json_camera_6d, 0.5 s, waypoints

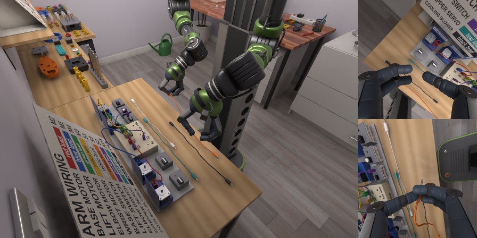R -47 -112 954, -28 75 59, 83 -12 54, 0, tips 0 -5 128, 12 1 127, -12 13 132. L 54 54 627, -18 85 49, -95 -28 14, 17, tips 0 18 130, 12 -17 130, -12 -16 130. Base. Camera 1502, 2 -72 -70
{"right": {"position": [-0.047, -0.112, 0.954], "rotation": [-0.478, -0.645, 0.596, 0.833, -0.118, 0.540], "gripper": 0.000, "thumb": [0.000, -0.005, 0.128], "index": [0.012, 0.001, 0.127], "middle": [-0.012, 0.013, 0.132]}, "left": {"position": [0.054, 0.054, 0.627], "rotation": [-0.253, 0.436, -0.864, -0.950, -0.282, 0.136], "gripper": 0.017, "thumb": [0.000, 0.018, 0.130], "index": [0.012, -0.017, 0.130], "middle": [-0.012, -0.016, 0.130]}, "base": [0.000, 0.000, 0.000]}

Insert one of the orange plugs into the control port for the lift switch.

{"right": {"position": [-0.084, -0.090, 0.909], "rotation": [-0.132, -0.307, 0.943, 0.948, 0.240, 0.211], "gripper": 0.000, "thumb": [0.000, 0.007, 0.121], "index": [0.012, -0.005, 0.123], "middle": [-0.012, -0.006, 0.118]}, "left": {"position": [0.054, 0.054, 0.627], "rotation": [-0.253, 0.436, -0.864, -0.950, -0.281, 0.136], "gripper": 0.018, "thumb": [0.000, 0.018, 0.130], "index": [0.012, -0.017, 0.130], "middle": [-0.012, -0.017, 0.130]}, "base": [0.000, 0.000, 0.000]}
